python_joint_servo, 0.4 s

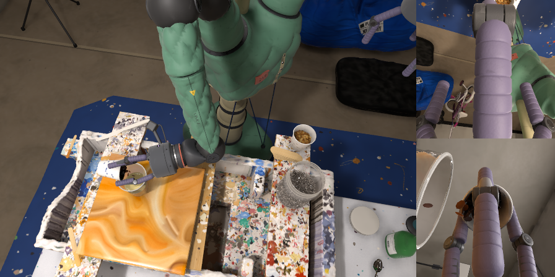R joints 38 7 56 84 -109 93 15, 277 -639 376, -38 -92 -10, 70 -36 61, 48. L joints -37 38 -14 79 -16 89 39, 492 -59 641, 0 0 -100, 0 -100 0, 102. Torso joints 355. Camera 618 -604 1075, -36 26 -89, 57 82 1
right.servo_j([0.658, 0.122, 0.978, 1.474, -1.907, 1.621, 0.257])
right.gripper.move(0.048)
left.servo_j([-0.649, 0.672, -0.239, 1.371, -0.278, 1.555, 0.683])
left.gripper.move(0.102)
torso.move(0.355)

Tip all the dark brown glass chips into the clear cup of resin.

right.servo_j([0.679, 0.269, 1.002, 1.379, -2.001, 1.856, 0.238])
right.gripper.move(0.046)
left.servo_j([-0.649, 0.672, -0.239, 1.370, -0.277, 1.556, 0.683])
